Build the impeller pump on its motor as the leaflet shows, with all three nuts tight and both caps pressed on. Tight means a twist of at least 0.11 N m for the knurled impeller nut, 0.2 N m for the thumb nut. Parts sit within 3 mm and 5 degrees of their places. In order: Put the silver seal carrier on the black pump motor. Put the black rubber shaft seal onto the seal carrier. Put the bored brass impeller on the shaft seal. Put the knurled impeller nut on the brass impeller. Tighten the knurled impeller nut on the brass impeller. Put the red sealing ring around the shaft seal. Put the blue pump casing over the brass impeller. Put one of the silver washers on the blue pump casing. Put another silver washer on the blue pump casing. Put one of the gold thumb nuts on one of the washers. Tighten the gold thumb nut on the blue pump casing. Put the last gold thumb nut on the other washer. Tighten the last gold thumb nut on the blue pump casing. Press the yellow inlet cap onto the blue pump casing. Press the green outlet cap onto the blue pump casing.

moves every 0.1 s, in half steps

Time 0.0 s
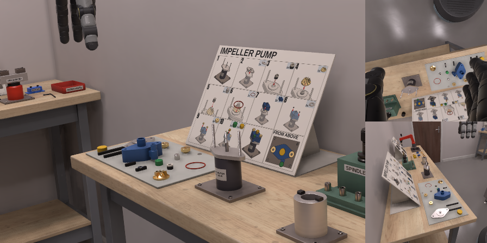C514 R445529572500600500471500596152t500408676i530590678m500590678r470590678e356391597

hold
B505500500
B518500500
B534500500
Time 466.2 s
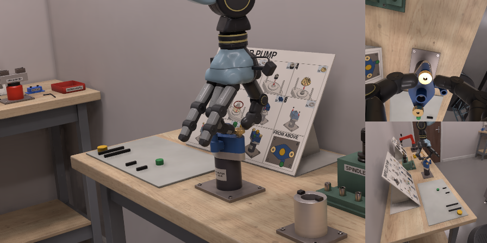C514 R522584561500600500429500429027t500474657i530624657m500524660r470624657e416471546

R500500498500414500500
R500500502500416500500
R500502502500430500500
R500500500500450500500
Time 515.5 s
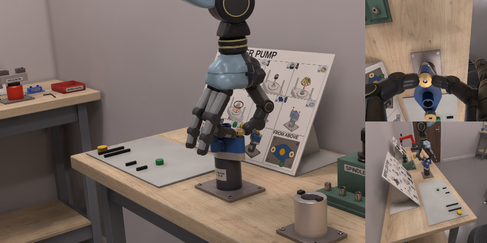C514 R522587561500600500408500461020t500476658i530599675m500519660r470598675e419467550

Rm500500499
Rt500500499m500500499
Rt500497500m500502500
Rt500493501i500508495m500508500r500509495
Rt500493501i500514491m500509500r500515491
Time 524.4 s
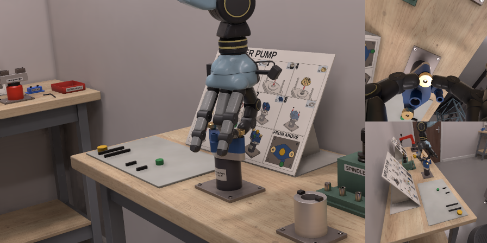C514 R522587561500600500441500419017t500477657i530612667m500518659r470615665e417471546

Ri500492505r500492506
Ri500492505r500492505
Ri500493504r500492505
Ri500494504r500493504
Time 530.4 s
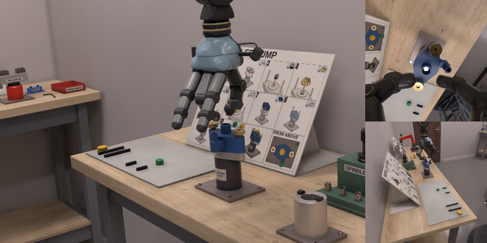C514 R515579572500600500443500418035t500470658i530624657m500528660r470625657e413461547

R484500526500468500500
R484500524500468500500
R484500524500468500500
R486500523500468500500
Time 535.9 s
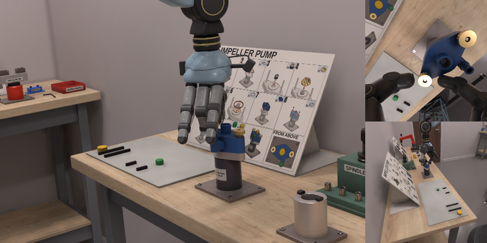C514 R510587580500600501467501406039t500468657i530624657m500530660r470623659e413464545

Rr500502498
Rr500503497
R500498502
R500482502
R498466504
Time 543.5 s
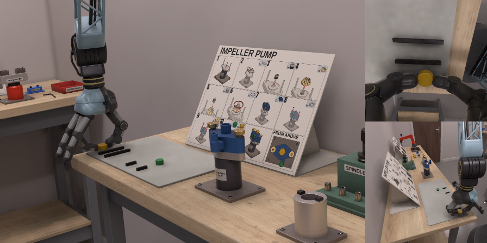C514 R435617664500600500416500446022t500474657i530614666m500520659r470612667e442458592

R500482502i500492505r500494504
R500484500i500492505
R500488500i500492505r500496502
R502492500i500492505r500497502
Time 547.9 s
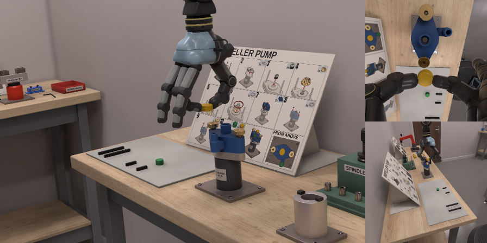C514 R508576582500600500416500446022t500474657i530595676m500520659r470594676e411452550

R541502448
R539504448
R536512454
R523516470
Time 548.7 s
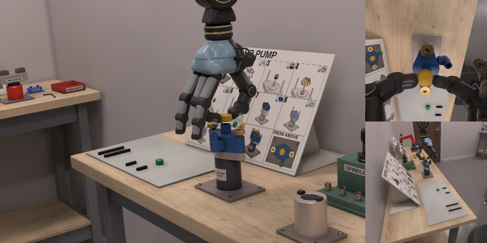C514 R516580571500600500416500446022t500474657i530595676m500520659r470594676e414460548

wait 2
R500502498
R500504498
R500504498
R498504498
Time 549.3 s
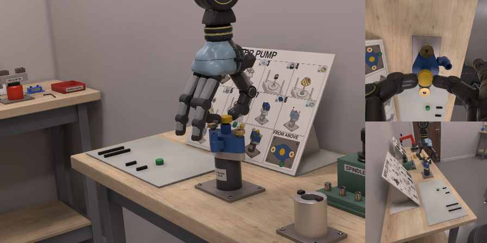C514 R516581571500600500416500446022t500474657i530595676m500520659r470594676e414461548

R498504500
R498504500
R500504500
hold
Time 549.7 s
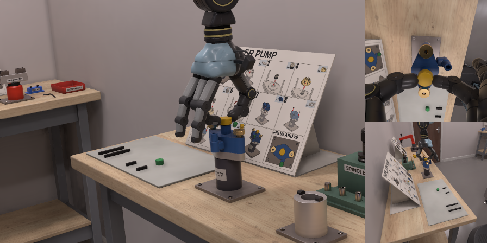C514 R516582571500600500416500446022t500474657i530595676m500520659r470594676e414461548

R498502500
R498504500
hold
R500504500
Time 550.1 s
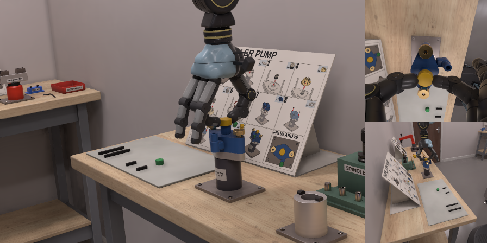C514 R516582571500600500416500446022t500474657i530595676m500520659r470594676e414461548

hold
hold
hold
R500502502
hold
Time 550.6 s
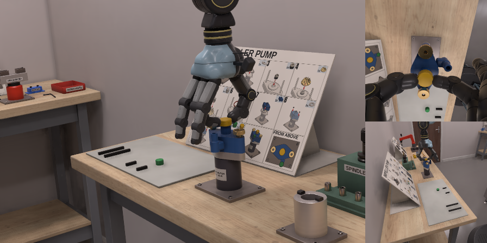C514 R516582571500600500416500446022t500475657i530595676m500520659r470594676e414461548

R502502504
R502500504
hold
hold
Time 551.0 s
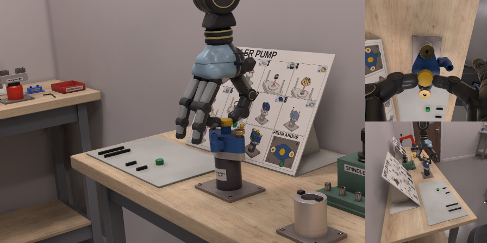C514 R516583571500600500416500446022t500474657i530595676m500520659r470594676e415462548

hold
R500502500t500511495i500502499m500483492r500503499
Rt500514493m500478488r500502500
R500502500i500501499r500501500
R500502500t500515493i500499500m500476487r500499501
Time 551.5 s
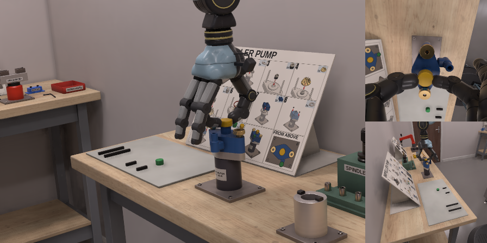C514 R516583571500600500416500446021t500475657i530596676m500520659r470597675e415462548

R500504500r500498501
R500504500
R500504498
R500504498
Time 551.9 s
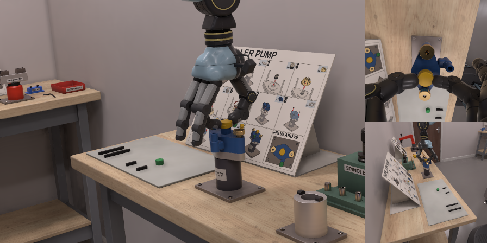C514 R516584571500600500416500446021t500476657i530595676m500520660r470595676e415462548

R500506500
R500506500
hold
R500506500
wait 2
R500508500
R500510500
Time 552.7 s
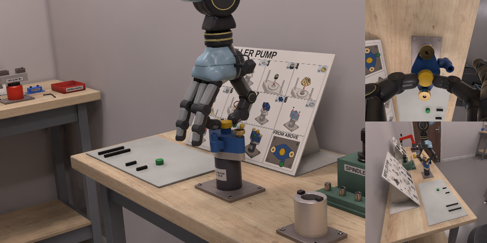C514 R516584571500600500416500446021t500476657i530595676m500520660r470595676e415462548

hold
R500512500
hold
R500512498
R500514498
hold
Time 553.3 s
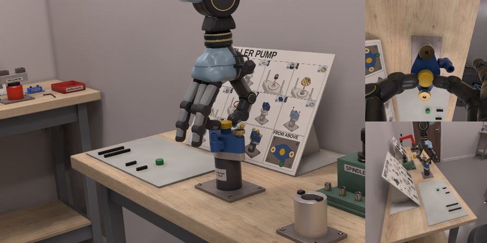C514 R516584571500600500416500446021t500475657i530595676m500520659r470595676e415462548

R500516498
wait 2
R500516500
R500518500
R502520500
hold
R504514496
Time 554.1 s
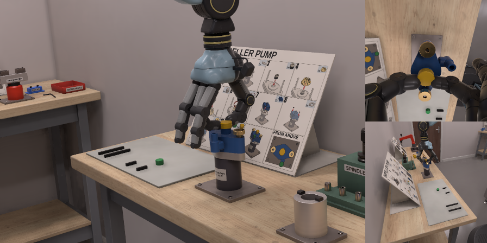C514 R515585573500600500416500446012t500480655i530595676m500516656r470595676e416463548

R509514487t500510496m500480491
Rt500509497m500481492
R513510473t500508499m500486495
Rt500508499
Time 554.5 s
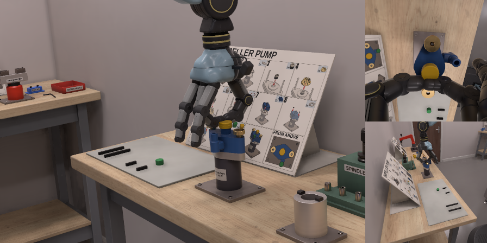C514 R515585576501600499416500445000t500486652i530595676m500503651r470595676e416462549

R507516463t500509499m500489498
R509518463504502502500t500510497m500489496
Rt500511497m500488496
R509518465m500488495
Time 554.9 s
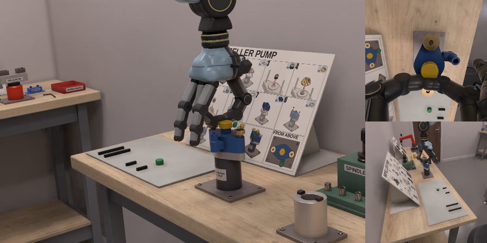C514 R515585575501600499416500446000t500486654i530595676m500502652r470595676e416461549

R505514473t500512496
R502508484m500487494
R501504492t500512495
R500502498t500512495m500486493
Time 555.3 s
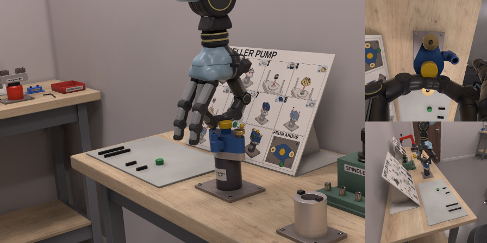C514 R515584575501600499416500446000t500487655i530595676m500502654r470595676e416461549

R498500500t500513494
R498498502m500485491
R498498502502498502500t500513493m500484490
Rt500513493
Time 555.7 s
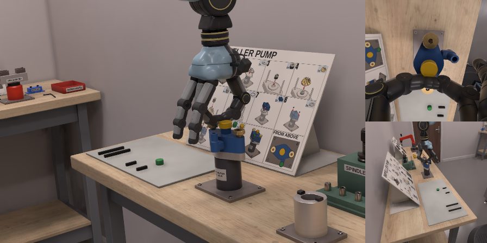C514 R514584576500600500416500446000t500488656i530595676m500502656r470595676e415461549

Rt500510495i500498501m500487493r500498501
Rt500508497i500497501m500490496r500497501
Rt500510495i500499501m500487493r500499500
R500494500t500512493m500485490
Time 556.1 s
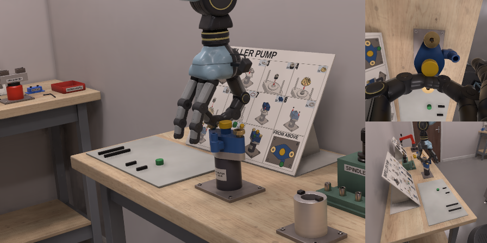C514 R514584576500600500416500446000t500489657i530593677m500503657r470592677e416461549

R500486498500502500500t500514491i500501500m500482488
R500480498t500514491m500481487r500501500
R500478498500500500500r500501500
R501484490
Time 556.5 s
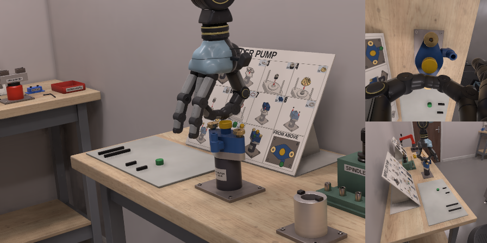C514 R515580576500600500416500446000t500489657i530594677m500503657r470594677e415459549

R504492478
R505500473
R506502475
R505504485
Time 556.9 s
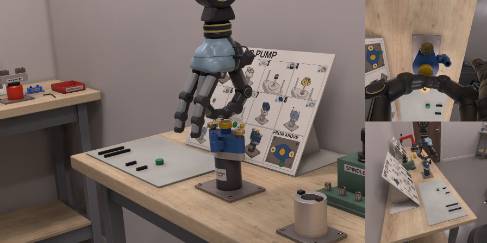C514 R516579571500600500416500446000t500489657i530594677m500503657r470594677e414460548

R501506494
hold
hold
hold
R500502500
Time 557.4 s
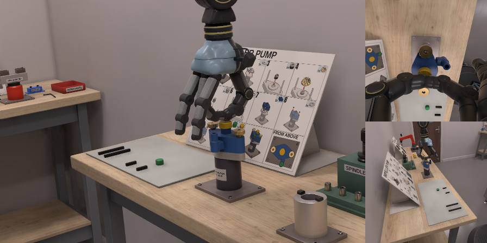C514 R516580570500600500416500446000t500489657i530594677m500503657r470594677e414460548

R500506500
R500508500
R500506500
R500508500
R500510500
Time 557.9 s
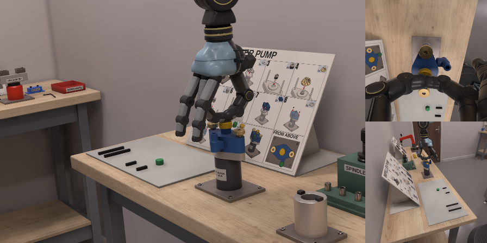C514 R516581570500600500416501446000t500490656i530594677m500503657r470594677e414461548

R498510500
R498510500
Rm500481488
hold
hold
R498512500
R498516500
R498518500
R498520500
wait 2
R498510500
R498500500
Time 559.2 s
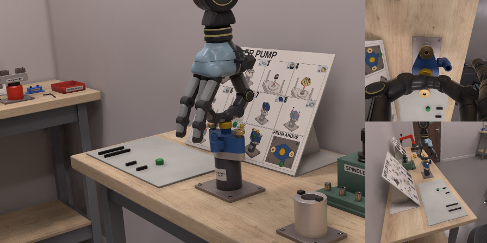C514 R516581570501600500416501446000t500490656i530594677m500503657r470594677e414461548

R500494502
R500490502
hold
hold
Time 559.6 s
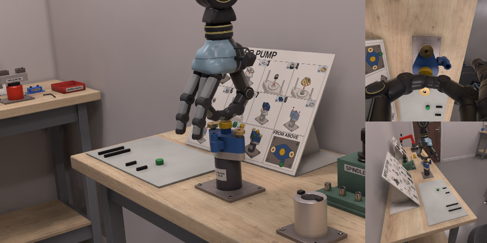C514 R516580571500600500416500446000t500490657i530594677m500503657r470594677e414460548

hold
hold
R500498502t500510493i500504498m500485490r500503498
R500496502t500498498i500515492m500502497r500515492
Rt500483502i500522487m500521502r500524485
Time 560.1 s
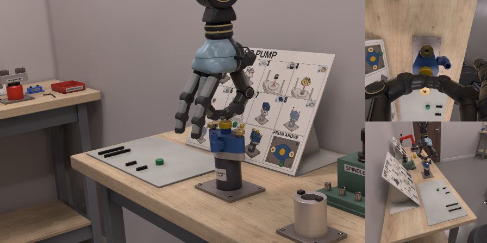C514 R516580571500600500416500446000t500489657i530599674m500504657r470599674e414460548

Rt500481502i500521486m500522503r500521487
Rt500481502i500516489m500523504r500515489
Rt500488501i500511492r500509493
hold
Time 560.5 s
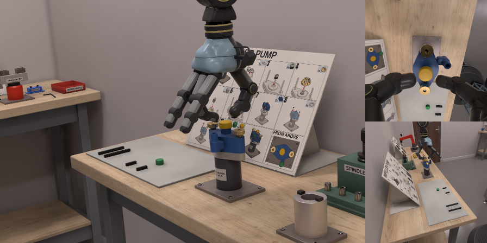C514 R516579571500600500416500446036t500469658i530623659m500529660r470622659e414460548

hold
Rt500498500i500501499
hold
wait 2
R500506500
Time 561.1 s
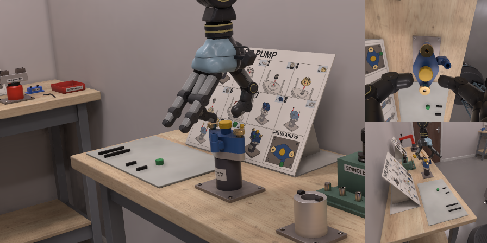C514 R516579571500600500416500446042t500466658i530623659m500531660r470625657e414460548

R500512500
R500516500
R500516500
R500512500
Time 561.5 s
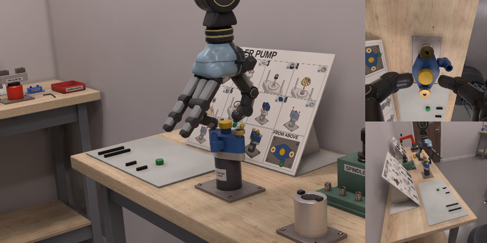C514 R516582571500600500416500446042t500466658i530623659m500531660r470625657e415462548

R500508500
hold
hold
hold
R500500500t500505500m500496500
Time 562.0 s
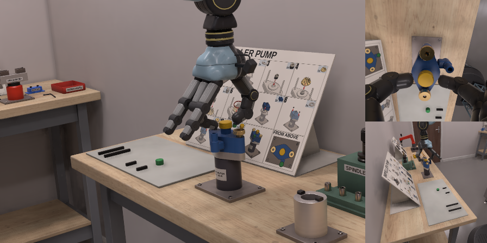C514 R516583571500600500416500446041t500466658i530623659m500531660r470625657e415462548

Rt500507500m500495500
Rm500495500
Rt500504500m500495500
Rt500503500m500495500
